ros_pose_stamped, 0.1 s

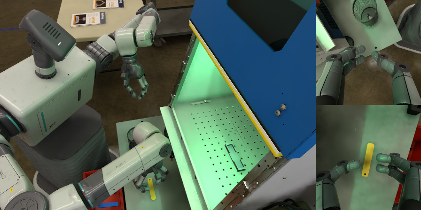R 603 -27 792, 22 -22 -95, -51 -86 9, 27, tips 0 -23 129, 12 22 131, -12 21 130. L 372 213 954, 26 -16 -95, -95 -22 -23, 12, tips 0 15 146, 12 -14 146, -12 -14 146. Camera 816 -326 1625, -37 58 -73, 84 54 0
right_pose: {position: {x: 0.6031, y: -0.0268, z: 0.7923}, orientation: {x: 0.954, y: -0.256, z: 0.137, w: 0.081}}
right_gripper: {position: 0.0270}
right_thumb: {thumb_x: 0.0000, thumb_y: -0.0227, thumb_z: 0.1292}
right_index: {index_x: 0.0115, index_y: 0.0217, index_z: 0.1306}
right_middle: {middle_x: -0.0115, middle_y: 0.0213, middle_z: 0.1303}
left_pose: {position: {x: 0.3721, y: 0.2129, z: 0.9545}, orientation: {x: -0.765, y: 0.626, z: -0.153, w: 0.022}}
left_gripper: {position: 0.0121}
left_thumb: {thumb_x: 0.0000, thumb_y: 0.0152, thumb_z: 0.1457}
left_index: {index_x: 0.0115, index_y: -0.0139, index_z: 0.1464}
left_middle: {middle_x: -0.0115, middle_y: -0.0142, middle_z: 0.1465}

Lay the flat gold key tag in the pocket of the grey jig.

right_pose: {position: {x: 0.6014, y: -0.0253, z: 0.7828}, orientation: {x: 0.954, y: -0.256, z: 0.136, w: 0.080}}
right_gripper: {position: 0.0268}
right_thumb: {thumb_x: 0.0000, thumb_y: -0.0230, thumb_z: 0.1291}
right_index: {index_x: 0.0115, index_y: 0.0219, index_z: 0.1305}
right_middle: {middle_x: -0.0115, middle_y: 0.0216, middle_z: 0.1302}
left_pose: {position: {x: 0.3724, y: 0.2130, z: 0.9541}, orientation: {x: -0.765, y: 0.626, z: -0.149, w: 0.024}}
left_gripper: {position: 0.0124}
left_thumb: {thumb_x: 0.0000, thumb_y: 0.0153, thumb_z: 0.1457}
left_index: {index_x: 0.0115, index_y: -0.0141, index_z: 0.1463}
left_middle: {middle_x: -0.0115, middle_y: -0.0141, middle_z: 0.1465}
